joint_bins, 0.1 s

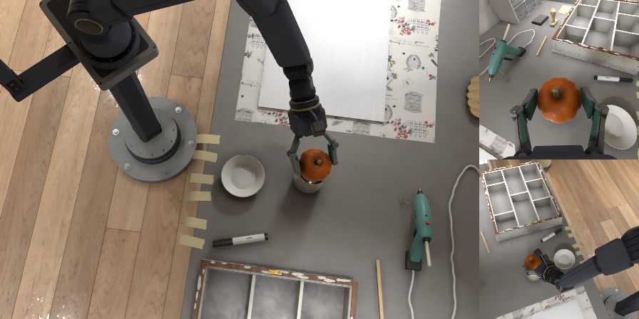R joints -47 52 -8 104 -94 39 -30, 590 206 153, 73 -29 -62, -36 -93 0, 73. Camera 727 -106 1255, -22 16 -96, 61 80 0

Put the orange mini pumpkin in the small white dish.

128 124 126 138 120 128 138 167
